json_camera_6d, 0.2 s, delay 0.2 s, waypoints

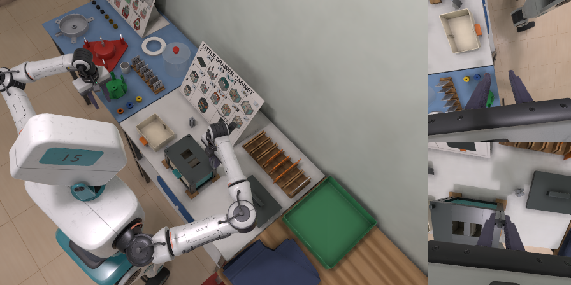R 2 80 1347, -5 45 89, 63 71 -32, 21. L -463 -168 1357, -5 45 89, -78 54 -32, 44. Base. Camera 1402, 5 -45 -89
{"right": {"position": [0.002, 0.080, 1.347], "rotation": [0.776, -0.543, 0.321, 0.629, 0.707, -0.324], "gripper": 0.021}, "left": {"position": [-0.463, -0.168, 1.357], "rotation": [0.629, 0.706, -0.325, -0.776, 0.544, -0.318], "gripper": 0.044}, "base": [0.000, 0.000, 0.000]}

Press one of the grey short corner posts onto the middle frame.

{"right": {"position": [0.002, 0.082, 1.351], "rotation": [0.782, -0.536, 0.319, 0.621, 0.714, -0.322], "gripper": 0.044}, "left": {"position": [-0.424, -0.140, 1.367], "rotation": [0.634, 0.703, -0.322, -0.772, 0.549, -0.322], "gripper": 0.044}, "base": [0.000, 0.000, 0.000]}
